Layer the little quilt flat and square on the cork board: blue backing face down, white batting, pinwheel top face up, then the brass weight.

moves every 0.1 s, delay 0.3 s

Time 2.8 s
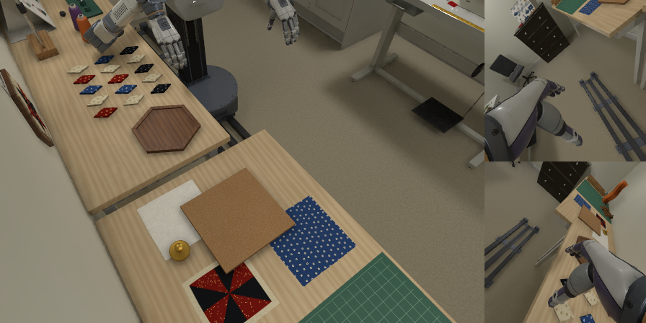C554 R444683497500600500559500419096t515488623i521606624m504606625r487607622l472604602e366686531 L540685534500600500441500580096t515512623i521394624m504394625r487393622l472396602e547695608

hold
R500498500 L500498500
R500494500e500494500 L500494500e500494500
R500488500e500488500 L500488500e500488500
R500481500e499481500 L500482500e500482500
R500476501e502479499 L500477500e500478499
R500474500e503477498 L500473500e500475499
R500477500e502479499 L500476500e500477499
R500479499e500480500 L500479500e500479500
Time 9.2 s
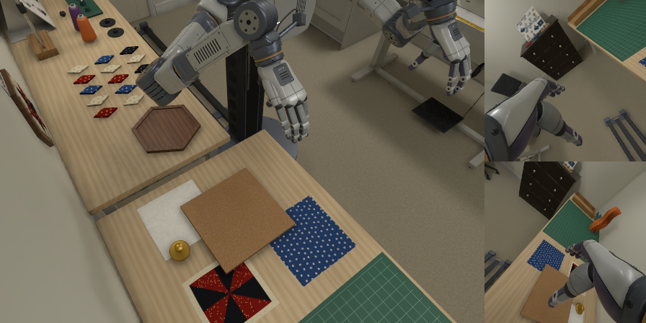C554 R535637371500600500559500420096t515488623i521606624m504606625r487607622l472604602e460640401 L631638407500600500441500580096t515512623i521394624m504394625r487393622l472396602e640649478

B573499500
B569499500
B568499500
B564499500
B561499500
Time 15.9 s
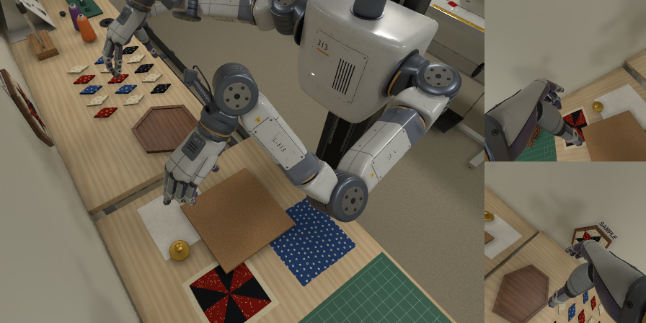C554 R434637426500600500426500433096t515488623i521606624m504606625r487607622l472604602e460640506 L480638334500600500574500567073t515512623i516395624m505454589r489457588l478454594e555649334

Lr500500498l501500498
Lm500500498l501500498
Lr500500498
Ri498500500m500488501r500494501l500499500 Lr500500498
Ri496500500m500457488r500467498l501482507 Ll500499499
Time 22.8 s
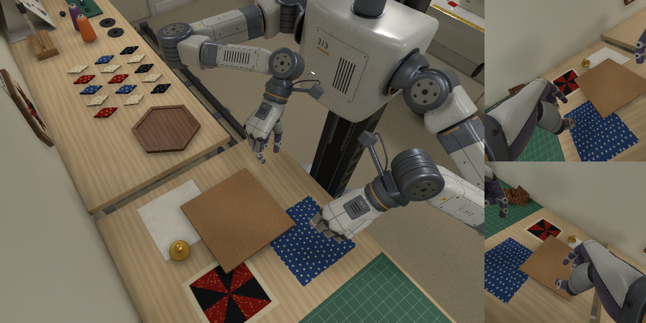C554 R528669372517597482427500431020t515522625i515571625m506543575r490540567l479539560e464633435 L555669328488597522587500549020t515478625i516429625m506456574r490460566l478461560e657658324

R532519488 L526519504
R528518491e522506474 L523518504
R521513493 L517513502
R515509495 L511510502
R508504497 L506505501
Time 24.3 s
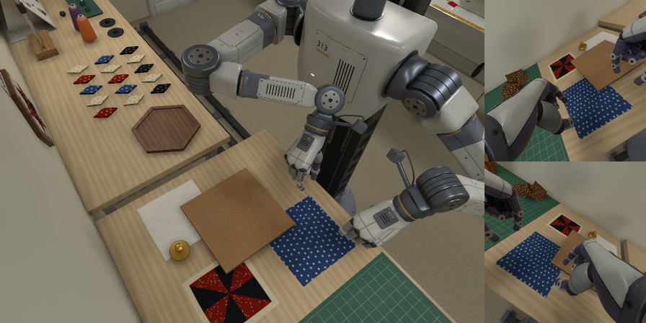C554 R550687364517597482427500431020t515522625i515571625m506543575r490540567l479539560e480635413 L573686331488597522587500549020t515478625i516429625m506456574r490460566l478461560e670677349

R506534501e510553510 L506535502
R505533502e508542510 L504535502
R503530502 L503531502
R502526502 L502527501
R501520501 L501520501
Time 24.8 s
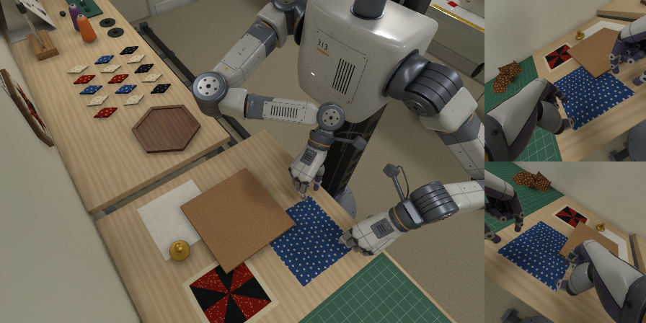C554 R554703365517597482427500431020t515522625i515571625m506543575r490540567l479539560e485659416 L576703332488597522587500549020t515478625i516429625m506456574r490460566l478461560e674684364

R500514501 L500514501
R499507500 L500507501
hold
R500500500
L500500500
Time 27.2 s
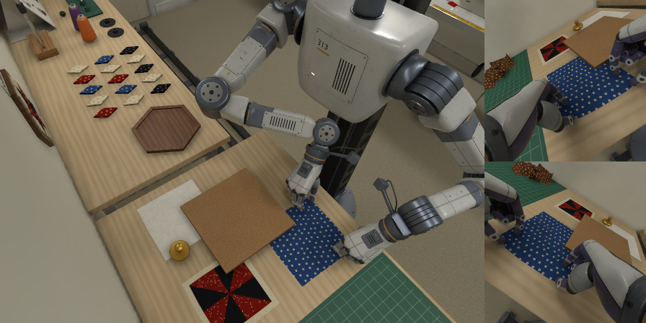C554 R552713363516597481428499431013t516526625i516564626m506543575r490540567l479539560e485659417 L574713331487597522587500549011t516472625i515435625m506456574r490460566l478461560e672687368

Rt500506500i501494500 Lt500493499i501505500
Rt500507499i501494500 Li501505500
Rt499508499i501494499 Lt500494500i501505500
Rt499507499i501494499 Lt499496500i500505500
Rt499506500i501495499 Lt499495500i500506499
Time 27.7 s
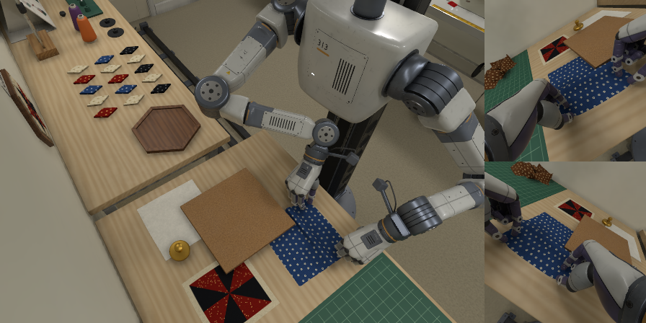C554 R552712362516597481428498431004t516531625i516556626m506543575r490540567l479539560e485659417 L574713331487597521587501549001t516465625i516442626m506456574r490460566l478461560e672687368

Rt499505500 Lt499494500i501506499
Rt499506499i500497499 Lt500494500i501505499
Rt499508499 Lt500493499
Rt499509499 Lt500494498
Lt501488495i502511496m500500499r500500498l501500499
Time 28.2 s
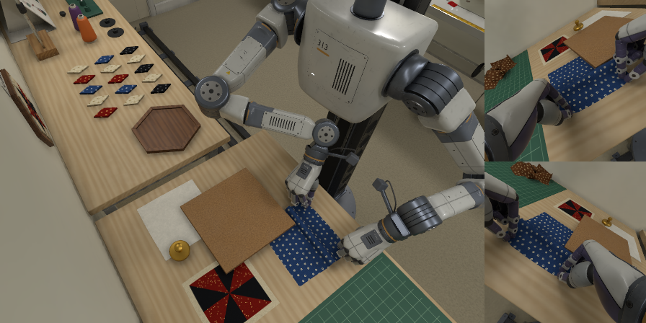C554 R552712362516597481428498431000t516537625i517550625m506543575r490540567l479539560e485659416 L574712331487597521587501549000t515461626i517448626m506456574r490460566l478461560e672687368

Rm500500499 Lt501479491i503520491m500500497r500500497l501500497
Rt500513495i502490496m500500498r500500498l500500499 Lt503472487i505527486r500500497
Rt501522491i503482492m500500497r500500497l501500497 Lm500500497r500500497l501500497
Rt502529486i505474486m500500497r500500497 Lm500500497r500500497
Rm500500497r500500497l501501497 Li505526487m500500497r500500497l501500498
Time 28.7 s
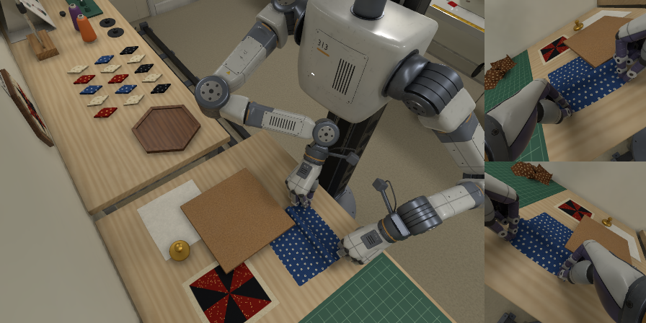C554 R552712362516597481428498431000t516539626i517550625m506543574r490540567l479539560e485659416 L574713331487597521587501549000t515458625i518449626m506456572r490460564l479461558e672687368

Ri504474486m500500497r500500497l501500497 Lm500500497r500500497l500500498
Rm500500497r500500497l500500498 Lm500500497l500500498
Rm500500497r500500497l500500498 Lm500500497r500499497l500500498
Rm500500497r500500497l500500498 Lm500500497l500499498
Rm500500497l500501498 Lm500500497
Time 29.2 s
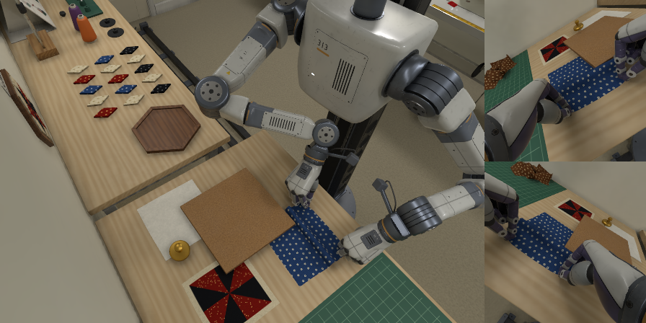C554 R552713362516597481427498431000t515541625i517550625m506544569r490540561l479539555e485659416 L574713331487597521587501549000t514458625i517450625m506456567r490460559l479461554e672687368

Rm500500497r500501498l500501498 Lm500499498r500499499l500499499
Ll500499499
Rm500501498r500501499l500501499 Lr499499499l500499499
Rr500501499l500501499 Lr499499499l500499499
Rm500501499l500501499 Lr500499499
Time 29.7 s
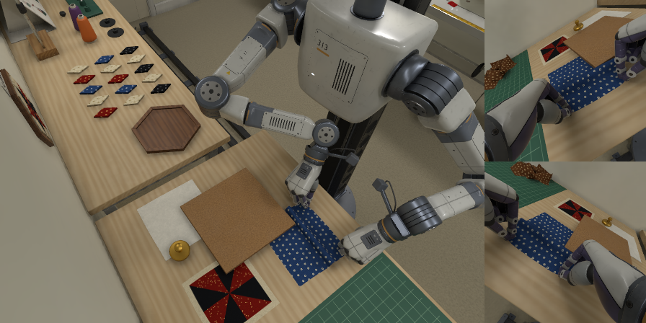C554 R552713362516597481427498431000t515541625i517550625m506544563r490541557l478541551e485659416 L574713331487597521587501549000t514458625i517450625m506455563r490458556l478459551e672687368

Rr499501499 Lr500499499
Rr499501499
Rr500501499
hold
Rr500501500
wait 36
R501503502t503526488i504475487 L502501501t504474488i505525487
R503503503t502515493i502487494m500499503r500499502l500499501e503509503 L504501503t503486494i503513494m500501503r500501502l500501501
R504503505t500493499i499508500m500498507r500499504l501499503 L506502504t501507499i499492500m500502507r500502506l501502506
R505502505501500499500t500480500i498519500m500500508r500498508l501498507 L506502504t501522501i498478501m500500508r500503507l501503506
R503502503502500498500t500480501i498520500m500502505r500499504l500499505 L503501502501500499500t500521501i496480500m500500506r500501507l501501506
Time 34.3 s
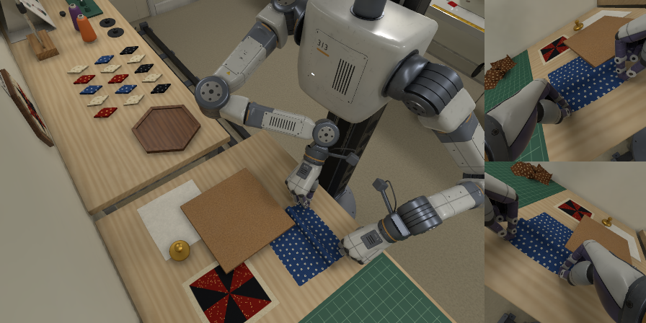C554 R552713363516597481427498431000t515542624i517551625m506544565r490542557l478541551e485660417 L575713332487597521587501549000t515457624i520448626m506456565r490458557l478459551e673686369

R502502501502500497500t500480501i499517500m500500505r500500502 L501501500502500497500t499519501i497484500m500500505
R499503499502500497500t499486500i499510500r500500502l500500502 L499502498502500497500t500513500i498492499m500500502r500500502l500500503
R499503499502500498500t499490500i499508500 L499502498502500498500t500509499m500500502r500500502
Rt499497500r500500502 L500502499t500500499r500500501
R499503500t500503500r500499501l501500501 L500502499500500499500t500496500
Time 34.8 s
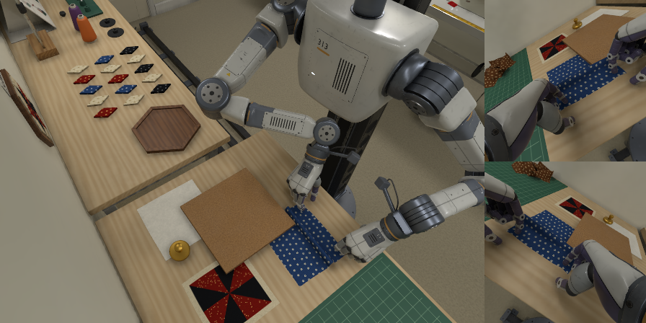C554 R554713364519597483428502431023t515519624i515571625m506544574r490541563l478540557e485662418 L576713332490597523587498549023t515481625i515429625m506457574r490460565l479461559e674685368

Rt500505500r500499501
Ri499505501
Rt500502500
Ri499504501
R501503501t500501500 L502502501i499497501
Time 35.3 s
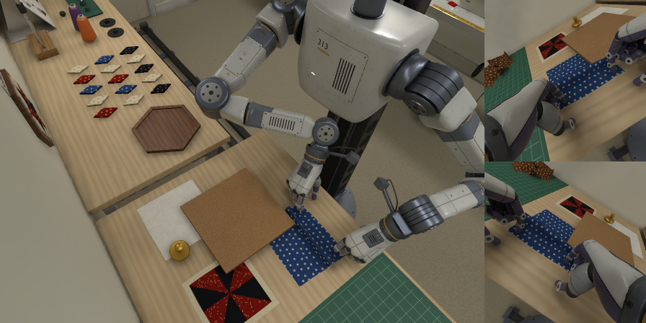C554 R554713364519597483428502431024t515520624i515574625m506543574r490540566l479539559e485662418 L576713332490597523587497549022t515479624i515427625m506457575r490460566l479461560e674685368

R505503504i499503501e504510501 L506501503
R509503507i500502501e508518503 L510501507
R513503509i500500501e512525505 L513502509
R515503510e514525505 L514503510i500502500
R515503510i500494500e513522504 L514502510i500503500
R512503508i500493500 L511502508i500504500
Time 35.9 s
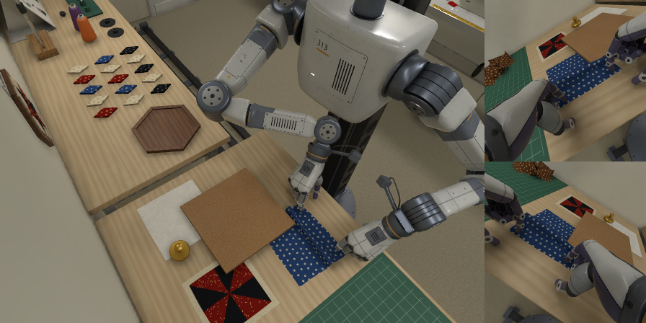C554 R556712366519597483427502431026t515521624i515579626m506543574r490540566l479539559e487666419 L579712335490597523587497549025t515479624i514423626m506457575r490460566l479461560e676684372

R507503505i500493499e505503498 L507501505i500505500
R503501502i501494499 L503500502i500505500
R499498500i501495499 L500497500i500505500
R496496497i500496500 L495495496
R491495494i500499500 L490495492i501501499
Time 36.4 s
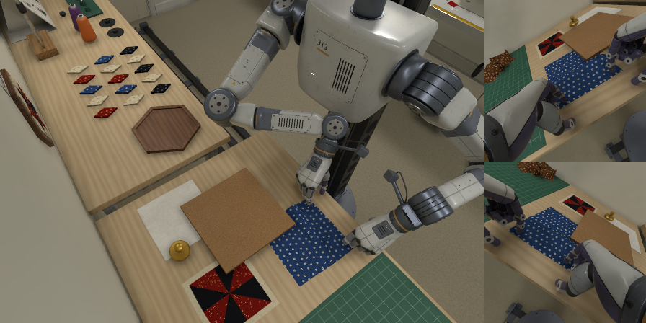C554 R561712369519597484427503431022t515521624i515572625m506543574r490540566l479539559e491671419 L583712338490597523587497549022t515479624i515427626m506457574r490460566l479461560e679683378

R487497491i500502500 L487498490i501499499
R486500490e489487501 L487500490
R488501492e490485499 L489500492
R492501495e493485497 L492500494
R496500497 L495500497
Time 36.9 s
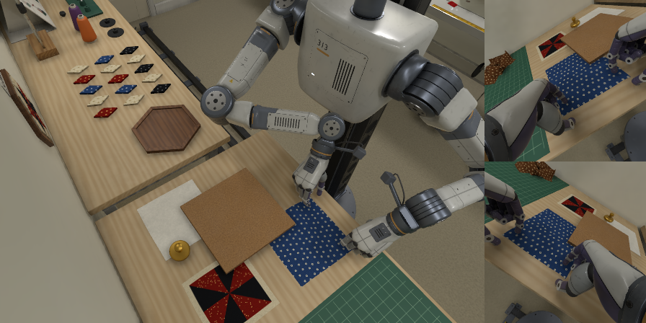C554 R556711365519597484428503431022t515521624i515572625m506543574r490540566l479539559e487668419 L578711334491597523587497549022t515479624i516428625m506457575r490460566l479461560e676684370

hold
hold
hold
R500502500e499495498 L500502500
R500505500e499492497 L499504500
R499506500e499490496 L499506500
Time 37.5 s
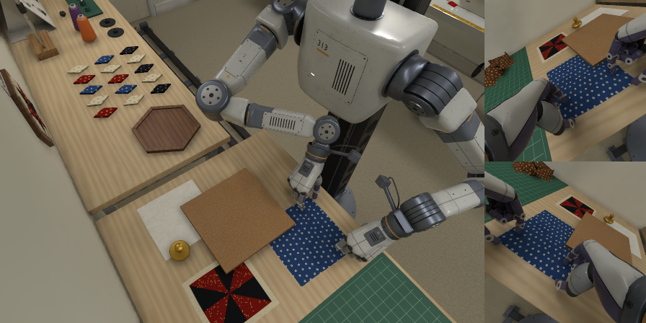C554 R554711364519597484428503431022t515521624i515572625m506543574r490540566l479539559e485664419 L577711333491597523587497549022t515479624i516428625m506457575r490460566l479461560e674684367

R499505500 L499506499
R499504500e499495497
Ri499501500 Li499499501
Li499499501
hold
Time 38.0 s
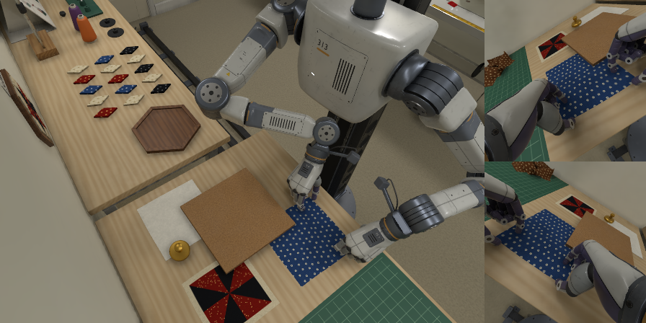C554 R554713364519597483427503431021t515521624i516571625m506543574r490540566l479539559e485661417 L576713333490597523587497549022t515479624i516428625m506457575r490460566l479461560e674685368

Ri499502501
R499503499t500505500i499497500 L499502499t500495500i500504500
R496503497 L497503497
R495503496i499496500 L496503497t500495500i500505500
R496503498t500504500i500497500 Lt500496500i500504500
Ri500498501 Lt499496500i499503500
Rt500499500i500502501 Lt500498500
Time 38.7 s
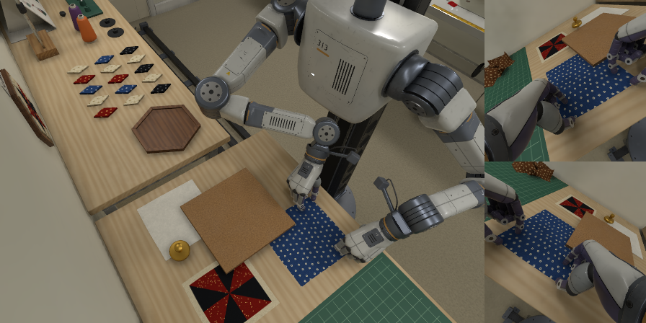C554 R553713363519597483428502431015t515525624i515568625m506543574r490540566l479539559e484660417 L575713332490597523587497549015t515475624i516433625m506457575r490460566l479461560e673685366

Rt501509498i501493498m500500499r500500499l500500499 Lt501491498i501510498m500500498r500500498l500499498
Rt502519494i502483494m500500497r500500497l500500497 Lt502482494i503519494m500500497r500500497l501500497
Rt502524492i503478492 Lt502477492i504523491m500500497r500500497l501500497
Rm500500497r500500497l500500498 Lt499507502i498491502m500500502r500500502l500500502
Rt499488504i498512504m500500502r500500502l500500502 Lm500500502r500500502l500500502
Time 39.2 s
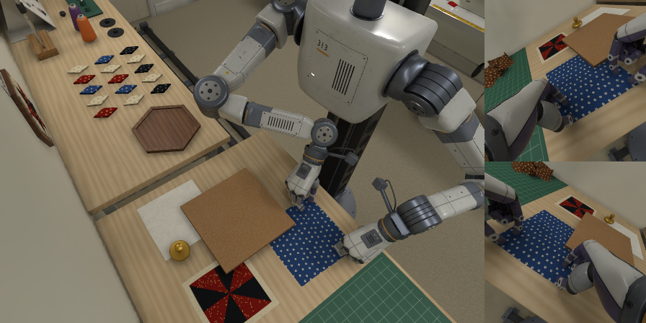C554 R553713363519597484428503431000t516536622i517557623m506543573r490540564l479540558e484660417 L575713332490597523587497549000t516463622i517445623m506457573r490460564l479461558e673686366

R500498500t499488504i498512504r500500502l500500502 L500497500m500500502r500500502
R500494499r500500502 L500495500t499508502i499493502
R500494499t499493502i499506502m500500501r500500502l500500501 L500494500t499504501i499495502
Rt500498500 Lt500501500i500499500
Ri500501500l500500501 Lt500499500i500501500
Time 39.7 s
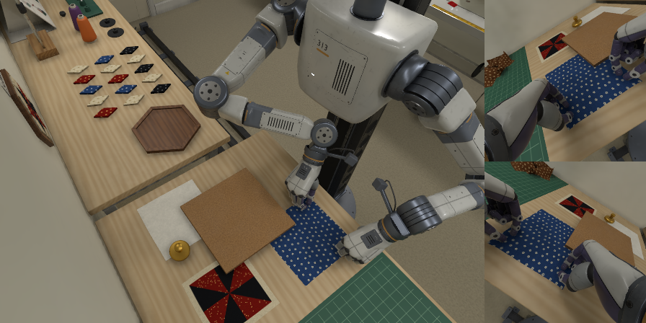C554 R553713363519597484428503431004t515533624i516561624m507543573r490540564l479540558e484659417 L575713332491597523587497549006t515469624i515438625m506457574r490460565l479461559e673685366

Ri500499500
hold
R499500500t500494500i500506500 Lt500506500i500494500
R499499500t500493500i500507500 L501499500t500507500i500493500
L501499501
L501499501
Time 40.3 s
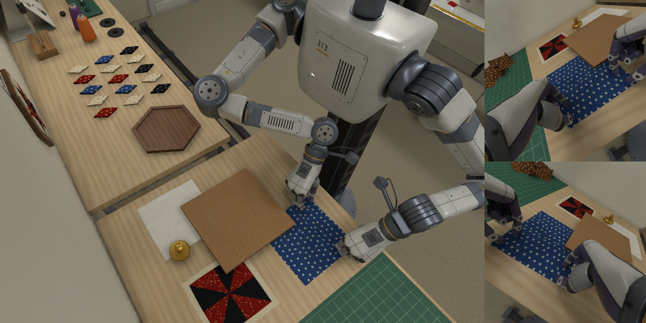C554 R553712363519597484428503431009t515529624i515564626m507543574r490540566l479539559e484659417 L575711332491597523587497549009t515470625i515436626m506457574r490460566l479461559e673685366

hold
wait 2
R499501500 L500502500
R499503500 L500504500
R500504500 L500505500
R501505500 L500504500
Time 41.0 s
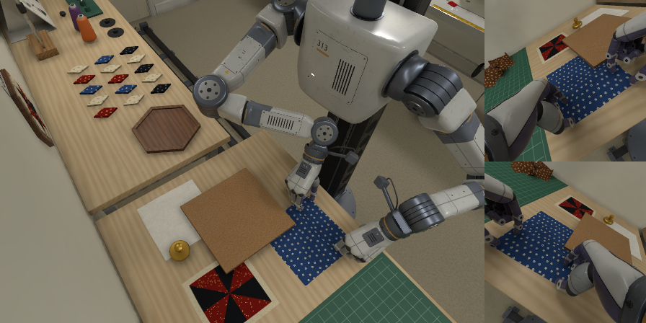C554 R552711363519597484428503431019t515523624i515571626m507543574r490540566l479539559e484659417 L575711332491597523587497549019t515477624i515429626m506457574r490460566l479461559e674685366

R501505500 L500504500
R500505500 L501504500
hold
Ri499501500
Li499500500
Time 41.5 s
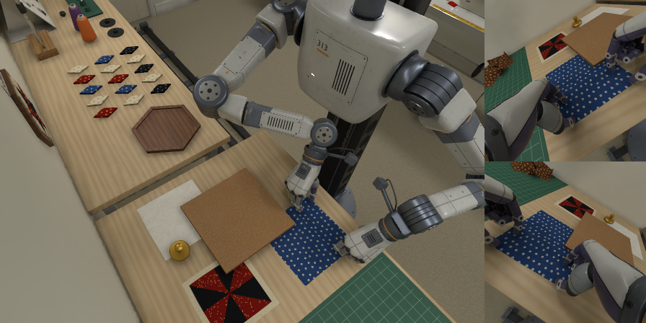C554 R552713363519597484427503431019t515523624i516570625m507543574r490540566l479539559e484659417 L575713332490597523587497549019t515477624i515430626m506457574r490460566l479461559e674685367

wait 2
R499505499t500505500i500496500 L499504499t501494500i500505500
R498505499 L498505498t500494500
R498506498i500496500 L498505497t500495500i500505500
R498506499t500504500i500497500 L499505498t500495500i500505500
Ri500497500 L500505499t500496500i500505500
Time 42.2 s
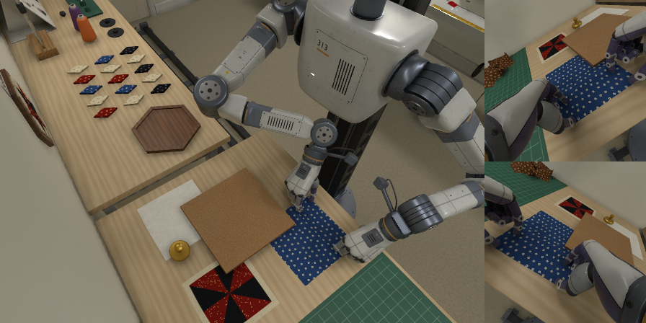C554 R552713363519597483427502431016t515525624i515568625m507543574r490540566l479539559e484659417 L575713332490597522587498549015t515474625i515431626m506457574r490460566l479461559e673685367

Rt500504500 Lt500496500i500505500
Rt499505500i499497501 Lt500495500i500506500
Rt499505500 Lt500495500i500506500
Rt500505500i500496500 Lt500495500i501508500
R501507501t500505500i500494500 Lt500495500i501509499
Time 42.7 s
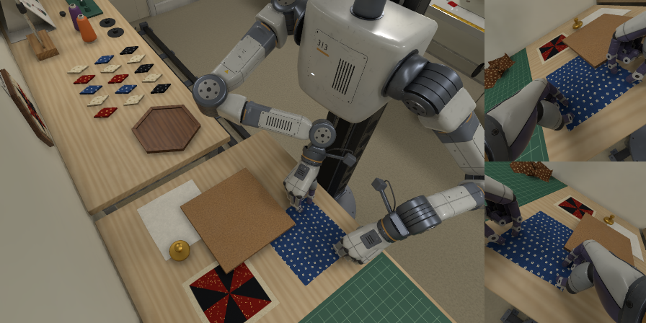C554 R551713362519597483427502431010t515529625i516565625m507543574r490540566l479539559e483659418 L574713332489597522587498549005t515467625i516436626m506457574r490460566l479461559e673686366

Rt500505500i500494500 Lt500495500i501510499
Rt500505500i500498500 Lt500495500i501510499
Rt500505500i500500499 Lt500494500i501508498
Rt500505500 Li501508498
Rt500506500 Lt499495500
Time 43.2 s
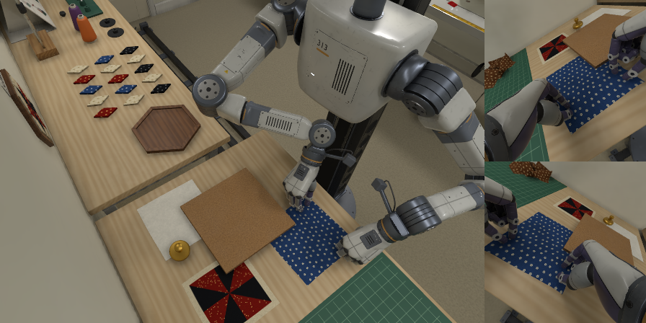C554 R551713362519597482427501431000t515537625i516561626m507543574r490540566l479539559e483659418 L574713332490597522587498549000t515459625i516445627m506457574r490460566l479461559e673686366

Rt500506500 Lt499497499i500505498
Lt500487496i502515495m500500499r500500499l500500499
Rt500506497i501494498 Lt502477490i505525489m500500497r500500497l500500498
Rt501518493i503482494m500500497r500500498l500500498 Lt503469485i506532483l500500497
Rt503527487i505474489r500500497 Li506531484m500500497r500500497
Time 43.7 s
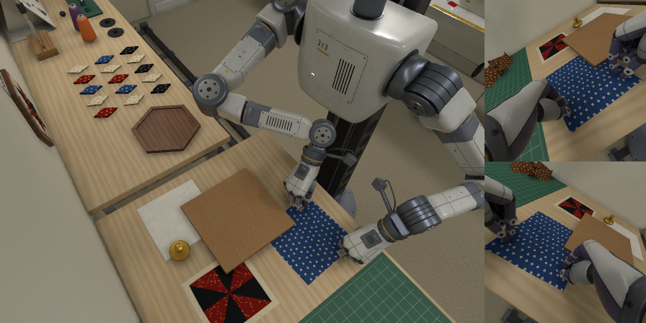C554 R551713362519597483428502431000t515543625i516562626m507543574r490540566l479539559e483659418 L575713332490597523587497549000t515456625i516447626m506457574r490460566l479461559e673685365

Rt502527487i504476489m500500497r500500497l501500497 Lm500500497r500500497l501499498
Rm500500497r500500497 Lm500500497r500500497l501499498
Rt503527487m500500497r500500497l501501498 Lm500500497r500500497l501499498
Rm500500497r500500497l500500498 Lt504470486m500500497r500499497l500500498
Rm500500497r500500497l500500498 Lm500500497l500500498
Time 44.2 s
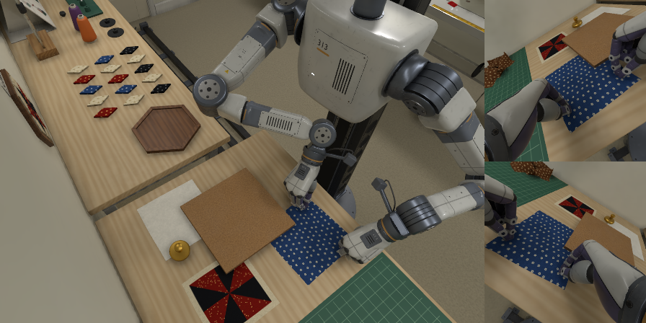C554 R552713362520597484428503431000t516547624i516555624m507544571r490540563l479540557e483659418 L575713332490597523587497549000t515455625i517448626m506456569r490460561l479460555e673686365

Rm500500497r500500497l500500498 Lm500500497r500499498l500500498
Rm500500497l500501498 Ll500499498
Rm500500497r500501498l500501498 Lm500499498r499499499
Rm500501498 Lr499499499l500499499
Rl500501499 Lm500499499r500499499
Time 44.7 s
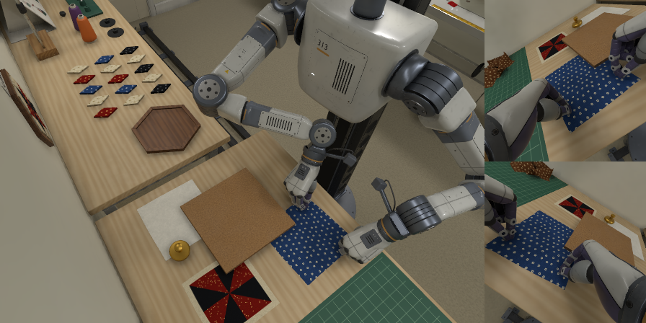C554 R552713362520597484428503431000t516547624i517555624m507544566r490540559l479540553e483659418 L575713332490597523587497549000t515455625i517448626m506456565r490459557l479460552e673686365

Rm500501499r499501499l500501499 Lr500498499l500499500
hold
Rr500502499
hold
hold
hold
Rr499501500
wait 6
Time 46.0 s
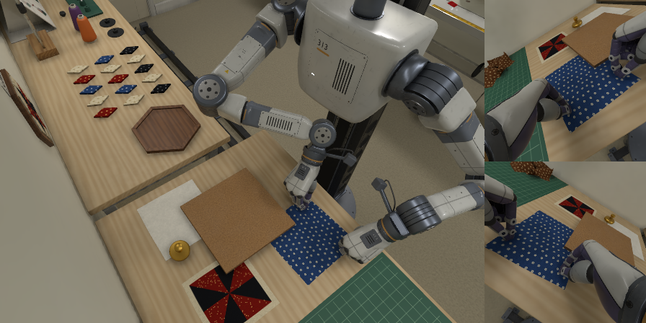C554 R552713362520597484428503431000t516547624i517555624m507545563r490543556l478542551e483659418 L575713332490597523587497549000t515455625i517448626m506455563r490457556l478458551e673686365

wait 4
R499502499500501501500 L500501499500500500500
R499498500 L500497499500500501500
R500494500499500502500 L501494500499500502500
R501492501498500502500 L501491501499500503500
R502494501
hold
R500500499 L500500499t503503500i500501500m500500502r500501502l501501501
Rt503524486 Lm500501505r500502505l501502504
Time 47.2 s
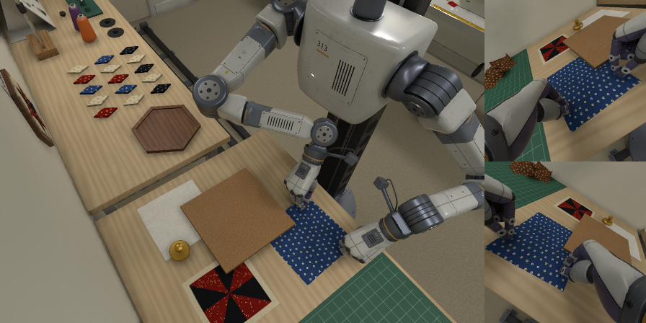C554 R552711363517597482427500432000t515547624i517556624m507545563r490543556l478542551e484658416 L575710332488597522587500549000t512454624i517449626m506455563r490457556l478458551e674685367

Lm500501507r500502506l501502506
Lt502484494i502516494m500501504l500501503
Rt504524487 Lt503478491i504521491m500500501r500500501
R501500500t503516492i503484493m500500501r500499501l500500501e501504502 L500501501499500500500t502486494i502512495
R502500500499500501500t501490501i500505500m500500502r500500503e503508502 L500501502499500501500t502508500i499488502m500500502r500500502l500500502
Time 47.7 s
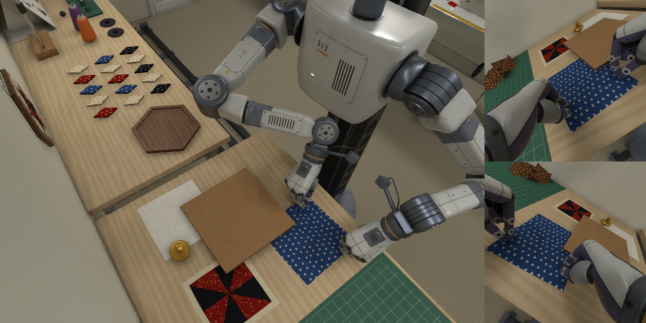C554 R552710362517597482427500432000t515547623i517555624m507545563r490543556l478542551e484658416 L575710332488597522587500549000t514459625i517449626m506456569r490459561l479460556e674685367

Rt500467502i497526501m500497508r500498508l501497505 Lt503526501i498469501m500500505l501501503
R501501500499500501500t500468502i498531502m500498509r500499505l501498504 L500500501t502532501i498469501
Rt499472500i498523501m499499508l500499503 Lt500526500i499475499r500500502l500500502
Rm499501504r500500502l500500502 Lt499513499
Ri499502499
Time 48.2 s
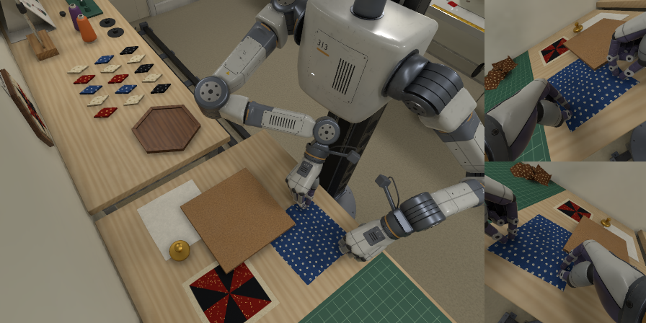C554 R552710363516597481427499432015t516527625i516571626m507543568r490541562l479540554e485660417 L575710333487597521587501549015t515474626i515431627m506456573r490459564l479461558e674685368

Rr500500502l500500502 Lr500501501
Rr500499501
Rr500499501l500500502
R498502499r500499501 L499503500
R497504498 L499504499
